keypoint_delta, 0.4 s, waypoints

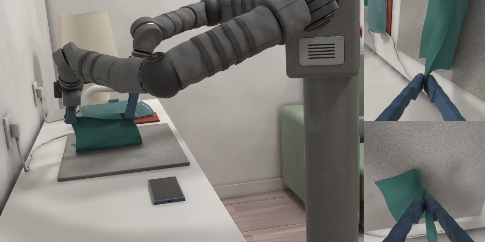R -185 333 1513, -29 95 -7, 18 -2 -98, 2. L -360 322 1477, -24 74 63, 15 66 -73, 1. Camera 1251, -2 24 97, 100 8 0

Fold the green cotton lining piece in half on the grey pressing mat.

R501501498500501497498501506 L498501499501497503502504496
